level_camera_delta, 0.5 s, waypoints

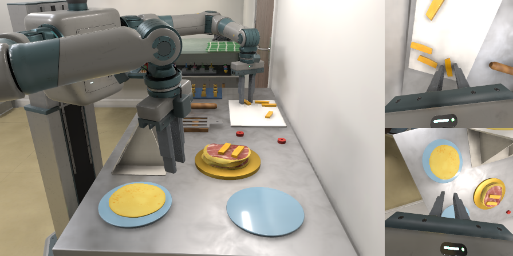R -45 347 604, 6 99 13, 46 -14 88, 28. L 218 456 1302, 0 100 0, -93 0 -37, 31. Camera 478, -1 41 91, 100 2 0

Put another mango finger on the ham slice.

R500500500 L500500499500500500492
